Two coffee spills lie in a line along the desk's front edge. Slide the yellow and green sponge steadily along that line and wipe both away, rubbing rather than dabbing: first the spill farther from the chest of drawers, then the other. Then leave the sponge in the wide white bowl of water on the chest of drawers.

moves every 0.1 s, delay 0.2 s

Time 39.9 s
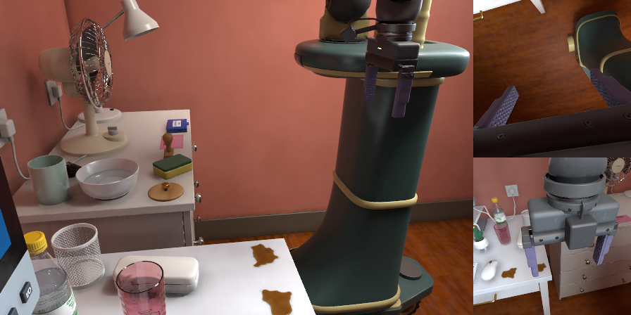C525 R574554430500600501485500599110e580425465

hold
R494502503500499500500
R484505508500497501496
R472510514499496502500
R462513519499494502500
R456515522499493503500
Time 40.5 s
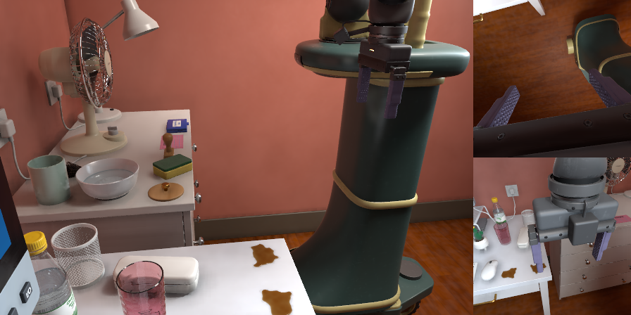C525 R568556433499600500481500598106e575426464

R454516523498493503496
R455516524498493503500
R454515524499493503497
R454516523499493503500
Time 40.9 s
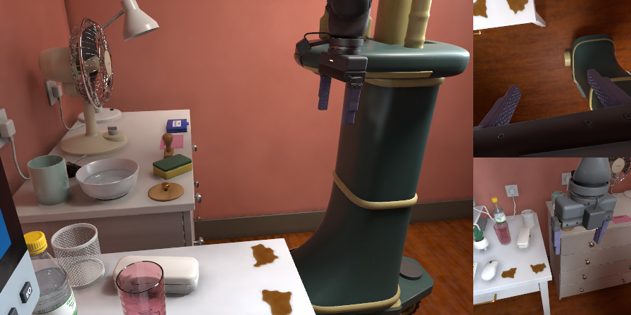C525 R548563442495600497471502596102e560429462

R454516523499493503500
R454516523499493503500
R454515523499493503496
R454515523499493503500
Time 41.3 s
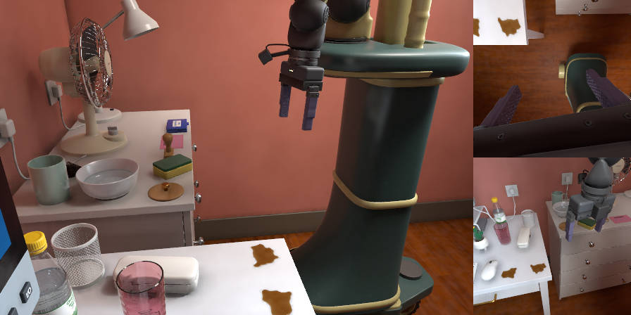C525 R529570451492600494461502592099e542434463

R455516523499493504497
R455516523499493503500
R455515523498492503500
R454515524498493503500
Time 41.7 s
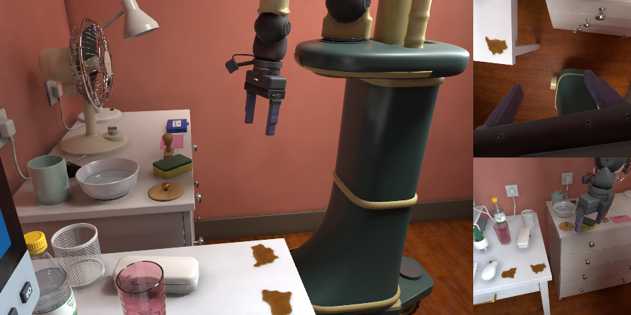C525 R509577460489599492451502587092e524441468

R455516523499493503495
R455516523499493503500
R455515523499493503500
R455515523499493503500
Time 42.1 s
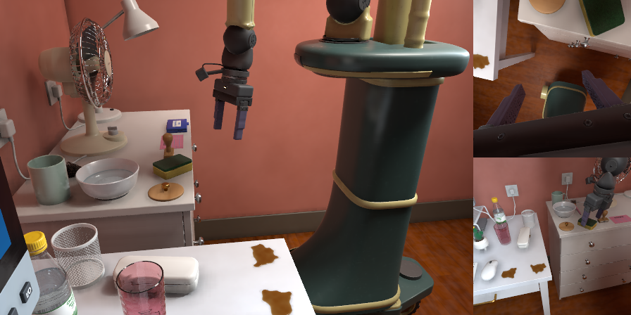C525 R489584470486598488441502581087e507449479

R455515523498493503496
R456515522498493503500
R459515522499493503500
R466512518499494503500
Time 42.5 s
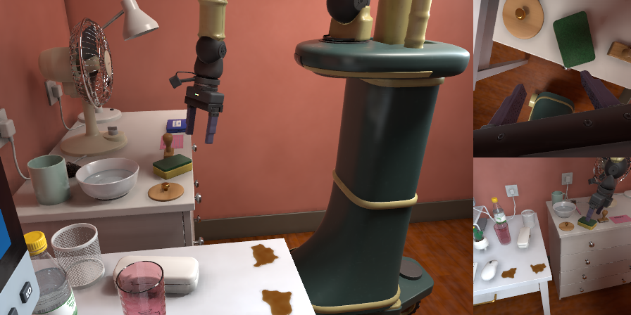C525 R469591479484597484433501574083e494457495

R475508513499496502500
R485504507
R494502503500500501503
hold
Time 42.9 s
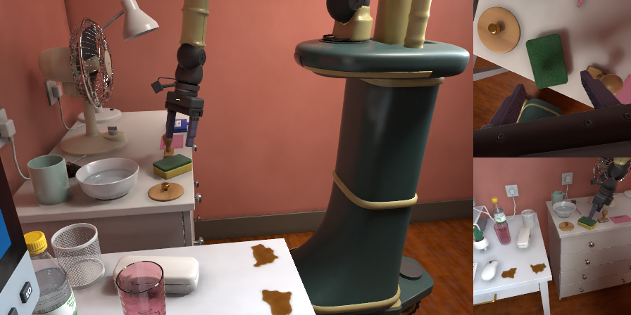C525 R458595485482597481428500570083e488463508

R501499499500500500496
hold
hold
hold
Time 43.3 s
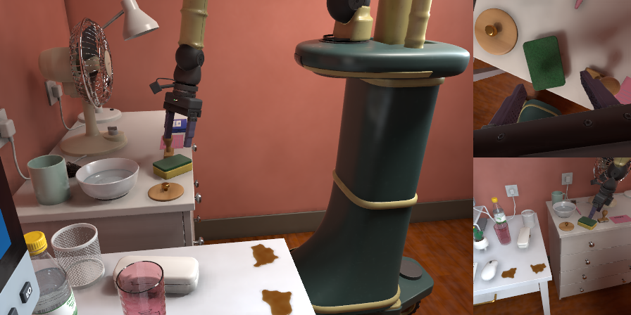C525 R457595485482597481428500570082e488463507

hold
hold
R499506493
R498512486
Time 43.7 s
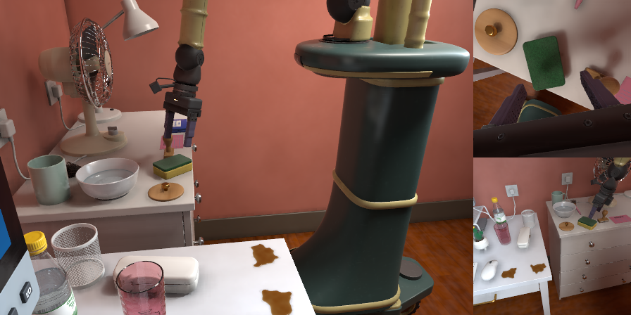C525 R457595485482597481428500570082e488463507

R498518486
R497522490
R496524494
R495523495
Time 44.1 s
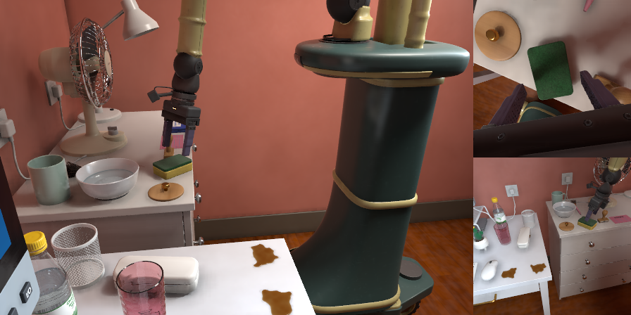C525 R456602479482597481429500570082e486470502

R496519496
R498515497
R499509498
hold
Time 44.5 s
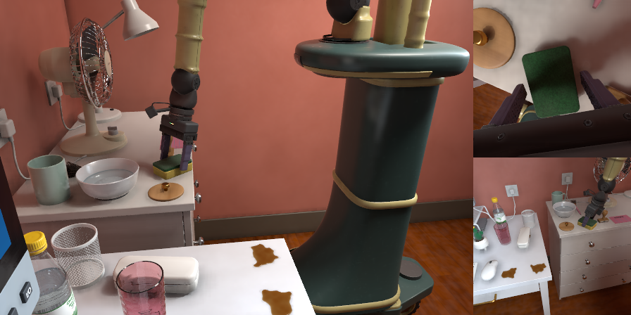C525 R455611478482597481429500570082e484479499

hold
R500499501500500500463
hold
hold
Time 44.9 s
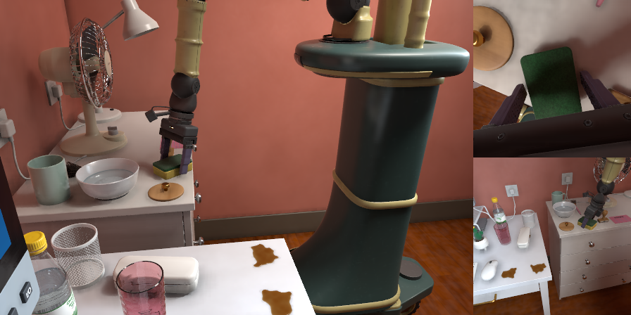C525 R455611477482597481429500570081e484479499

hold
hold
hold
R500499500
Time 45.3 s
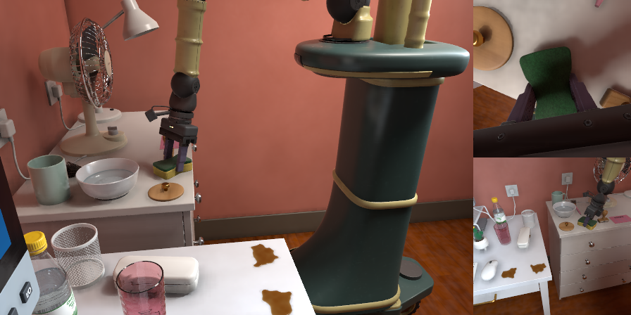C525 R455611478482597481429500570048e484479499

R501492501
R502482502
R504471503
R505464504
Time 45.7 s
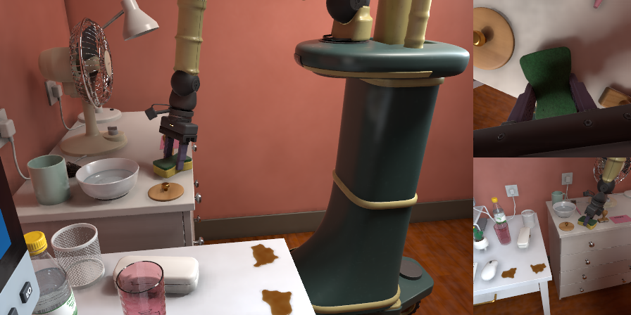C525 R455608478482597481429500570050e484476500

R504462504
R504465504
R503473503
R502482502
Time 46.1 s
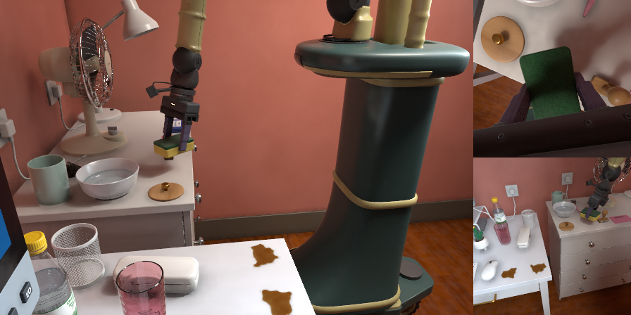C525 R457592480482597481428500570063e489462505

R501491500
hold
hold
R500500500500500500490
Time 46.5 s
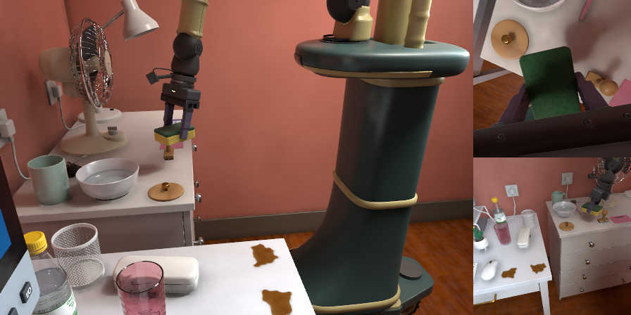C525 R457588480482597481428500570060e491458508

R500500500500500500492
hold
hold
hold
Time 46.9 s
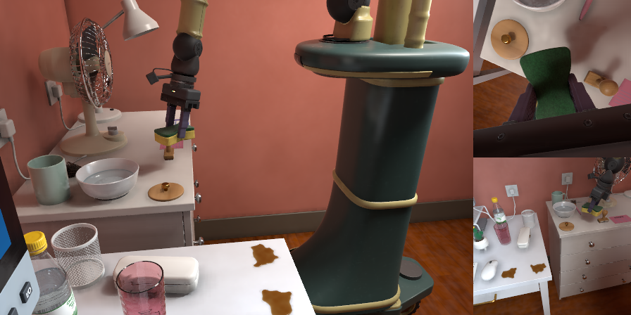C525 R457588480482597482428500570043e491458508

hold
R508499491500503500500
R517498481500505500500
R527498469500507500500
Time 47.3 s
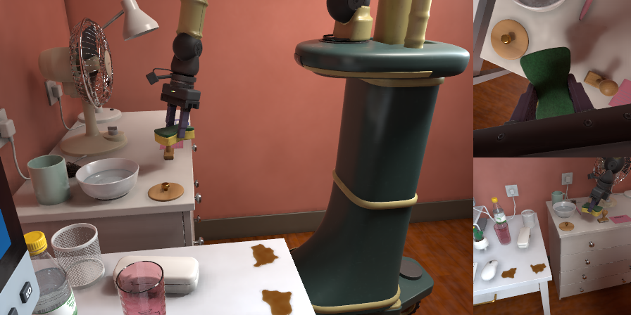C525 R458588479482597482430500571043e491458505

R533498463500509501500
R536498460500510501500e533495433
R536498460500511500500e536496440
R536500459500511500500
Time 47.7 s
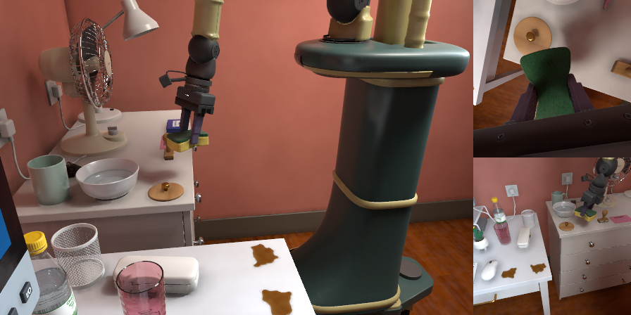C525 R472587464479597484439500579043e502455481

R535502459500510500500
R535505458500509500500
R534507458500510500500
R534509457500510500500
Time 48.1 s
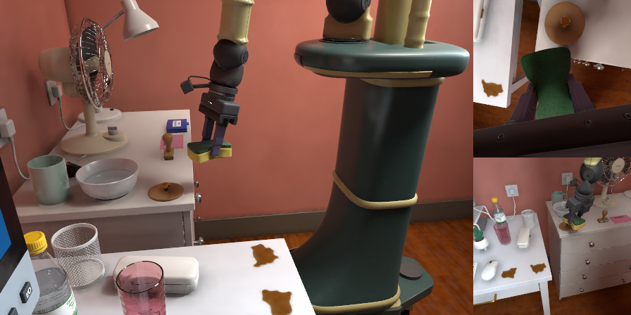C525 R487588447477597487452500588043e518455460

R534511458500509500500
R533513458500509500500
R531515458500509500500
R531515457499509500500
